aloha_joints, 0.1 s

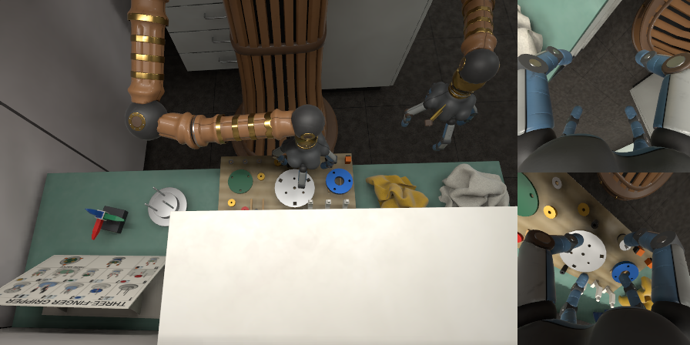R joints 20 55 -96 110 56 -97 7, 475 84 120, -2 -1 -100, 12 99 -1, 103, tips 0 -62 179, 62 0 179, 0 61 179, -61 0 179. L joints -59 -55 67 130 50 -97 104, 340 499 109, 0 -1 -100, -1 -100 1, 150, tips 0 85 179, 85 0 179, 0 -84 179, -84 0 179. Torso joints 498. Base. Camera 861 50 1125, -33 -10 -94, -1 99 -10
[-1.031, -0.963, 1.174, 2.274, 0.873, -1.695, 1.806, 0.77, 0.000, 0.085, 0.179, 0.085, 0.000, 0.179, 0.000, -0.084, 0.179, -0.084, 0.000, 0.179, 0.353, 0.965, -1.669, 1.919, 0.981, -1.696, 0.115, 0.53, 0.000, -0.062, 0.179, 0.062, 0.000, 0.179, 0.000, 0.061, 0.179, -0.061, 0.000, 0.179, 0.498, 0.000, 0.000, 0.000]

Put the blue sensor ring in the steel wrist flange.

[-1.032, -0.965, 1.172, 2.277, 0.867, -1.695, 1.810, 0.77, 0.000, 0.085, 0.179, 0.084, 0.000, 0.179, 0.000, -0.085, 0.179, -0.085, 0.000, 0.179, 0.223, 0.974, -1.611, 1.799, 0.977, -1.661, 0.130, 0.53, 0.000, -0.062, 0.179, 0.062, 0.000, 0.179, 0.000, 0.062, 0.179, -0.062, 0.000, 0.179, 0.498, 0.000, 0.000, 0.000]
